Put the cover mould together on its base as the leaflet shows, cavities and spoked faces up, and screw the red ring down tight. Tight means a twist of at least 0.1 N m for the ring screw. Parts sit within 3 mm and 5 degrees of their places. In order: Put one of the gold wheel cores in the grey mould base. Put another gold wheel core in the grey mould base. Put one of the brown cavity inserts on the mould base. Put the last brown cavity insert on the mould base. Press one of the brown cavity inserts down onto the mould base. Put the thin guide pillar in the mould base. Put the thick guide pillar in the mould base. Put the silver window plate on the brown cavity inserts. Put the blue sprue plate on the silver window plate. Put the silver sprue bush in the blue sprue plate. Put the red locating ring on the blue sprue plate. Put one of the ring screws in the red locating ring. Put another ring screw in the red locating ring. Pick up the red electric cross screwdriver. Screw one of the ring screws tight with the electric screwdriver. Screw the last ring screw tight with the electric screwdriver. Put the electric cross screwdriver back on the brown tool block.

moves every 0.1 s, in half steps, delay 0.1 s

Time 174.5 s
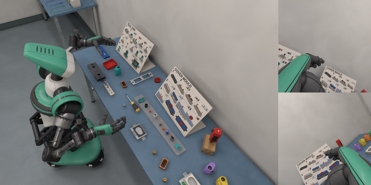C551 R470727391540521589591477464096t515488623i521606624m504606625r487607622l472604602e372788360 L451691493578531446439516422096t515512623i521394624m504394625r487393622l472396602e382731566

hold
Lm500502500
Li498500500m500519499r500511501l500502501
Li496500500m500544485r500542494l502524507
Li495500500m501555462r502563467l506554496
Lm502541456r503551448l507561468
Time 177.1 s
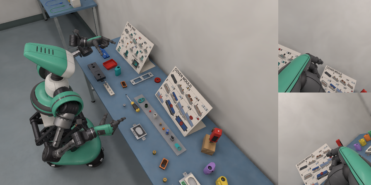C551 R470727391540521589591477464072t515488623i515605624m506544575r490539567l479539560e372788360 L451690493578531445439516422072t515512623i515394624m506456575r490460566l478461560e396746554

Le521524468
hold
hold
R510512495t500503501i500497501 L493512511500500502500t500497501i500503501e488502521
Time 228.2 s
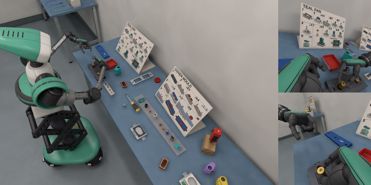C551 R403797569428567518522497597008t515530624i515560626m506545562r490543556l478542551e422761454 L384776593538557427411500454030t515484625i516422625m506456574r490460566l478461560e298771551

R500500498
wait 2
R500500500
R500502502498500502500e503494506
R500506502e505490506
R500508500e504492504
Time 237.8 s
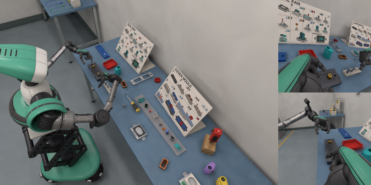C551 R427781500434575492478491597062t515494624i515599626m506544574r490540566l479539559e446751400 L392776556537557427411500455030t515484625i516422625m506456574r490460566l478461560e306772516

R531498408505460489500e515490468
R531498408505458489500e515490468
R531496410505460489500e515488468
R531498410505460489500e515488466
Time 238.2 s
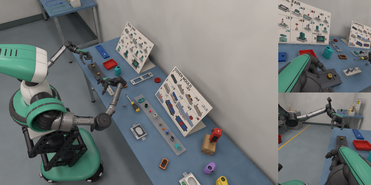C551 R432780483443580480455489589062t515494624i515599626m506544574r490540566l479539559e448749394 L392776556537557427411500455030t515484625i516422625m506456574r490460566l478461560e306771516

R531498408505460489500e513486465
R531498408505460489500e511486465
R529496409505460489500e510486463
R529496409505460489500e510488461
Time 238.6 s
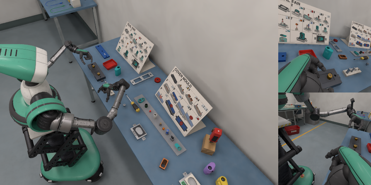C551 R438780465456585470432490573062t515494624i515599626m506544574r490540566l479539559e451747386 L392776556537557427411500455030t515484625i516422625m506456574r490460566l478461560e306771516

R529498409505460489500e510486459
R531498408505460489500e510482455
R529498409505460491500e513466450
R527500409503460492500e515454448
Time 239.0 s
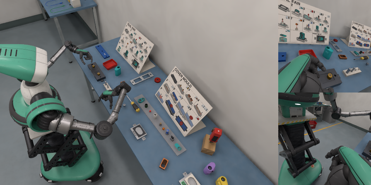C551 R444780446471589464415493551062t515494624i515599626m506544574r490540566l479539559e452744377 L392776556537557427411500455030t515484625i516422625m506456574r490460566l478461560e306771516

R525502409503460492500e511454449
R525506411505460493500e505458447
R523510411506458495500e503456449
R521512413506458497500e499456448
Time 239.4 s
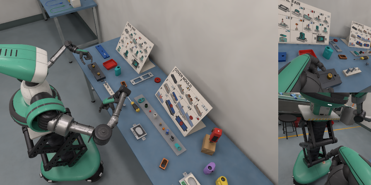C551 R450780425489592463403497523062t515494624i515599626m506544574r490540566l479539559e454733363 L392776556537557427411500455030t515484625i516422625m506456574r490460566l478461560e306771516

R520514416504460500500e495464452
R520516418504460500500e491474453
R518520418504460500500e489476453
R518520418504460502500e485480449
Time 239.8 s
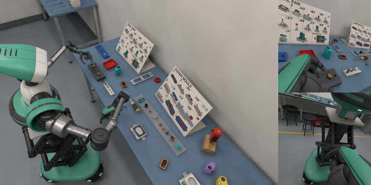C551 R454784408500594465400498494062t515494624i515599626m506544574r490540566l479539559e453727353 L392776556537557427411500455030t515484625i516422625m506456574r490460566l478461560e306772516

R518518420504460502500e483482453
R520520422504460500500
R524520423502460498500
R533518424500460498500
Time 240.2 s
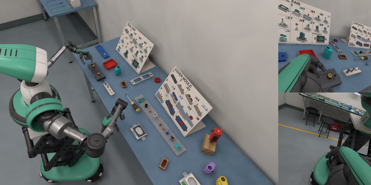C551 R458788392510595470406499466062t515494624i515599626m506544574r490540566l479539559e448724343 L392776556537557427411500455030t515484625i516422625m506456574r490460566l478461560e306771516

R543514427497460494500
R551512431495462490500
R562510438491464487500
R571508443486464485500
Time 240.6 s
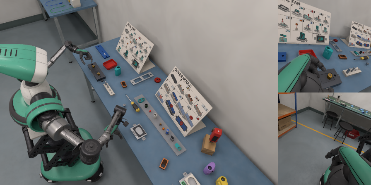C551 R465790379520594473417501445062t515494624i515599626m506544574r490540566l479539559e445723338 L392776556537557427411500455030t515484625i516422625m506456574r490460566l478461560e306771516

R579504450484466481500
R586502453484468478500
R590500457483470476500
R592500459483470476500
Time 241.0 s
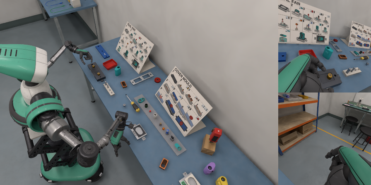C551 R481792367537588470433503426062t515494624i515599626m506544574r490540566l479539559e443723335 L392776556537557427411500455030t515484625i516422625m506456574r490460566l478461560e306771516

R599502460484472478500
R605504465484474480500e507498509
R612504477488480483500e519500526
R615502488491486487500
